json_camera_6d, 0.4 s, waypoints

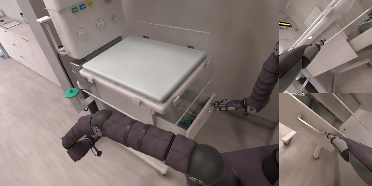R 586 155 1205, 8 72 69, -69 -46 56, 31, tips 61 119 83, 27 160 110, 3 169 119, -18 161 111, -41 136 96. L -180 245 1120, 38 23 90, -29 95 -13, 30, tips 61 -119 83, 27 -157 113, 4 -171 116, -18 -161 111, -41 -134 100. Camera 1628, -13 -75 -65
{"right": {"position": [0.586, 0.155, 1.205], "rotation": [-0.720, 0.524, -0.455, -0.689, -0.462, 0.559], "gripper": 0.031, "thumb": [0.061, 0.119, 0.083], "index": [0.027, 0.160, 0.110], "middle": [0.003, 0.169, 0.119], "ring": [-0.018, 0.161, 0.111], "little": [-0.041, 0.136, 0.096]}, "left": {"position": [-0.180, 0.245, 1.120], "rotation": [0.879, 0.212, -0.426, -0.290, 0.949, -0.126], "gripper": 0.030, "thumb": [0.061, -0.119, 0.083], "index": [0.027, -0.157, 0.113], "middle": [0.004, -0.171, 0.116], "ring": [-0.018, -0.161, 0.111], "little": [-0.041, -0.134, 0.100]}}

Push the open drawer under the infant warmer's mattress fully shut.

{"right": {"position": [0.527, 0.142, 1.261], "rotation": [-0.719, 0.524, -0.457, -0.695, -0.566, 0.444], "gripper": 0.032, "thumb": [0.061, 0.119, 0.083], "index": [0.027, 0.159, 0.111], "middle": [0.004, 0.172, 0.115], "ring": [-0.018, 0.161, 0.111], "little": [-0.041, 0.136, 0.096]}, "left": {"position": [-0.152, 0.269, 1.185], "rotation": [0.881, 0.211, -0.424, -0.201, 0.977, 0.070], "gripper": 0.031, "thumb": [0.061, -0.118, 0.083], "index": [0.027, -0.160, 0.110], "middle": [0.004, -0.170, 0.117], "ring": [-0.018, -0.161, 0.111], "little": [-0.041, -0.136, 0.096]}}
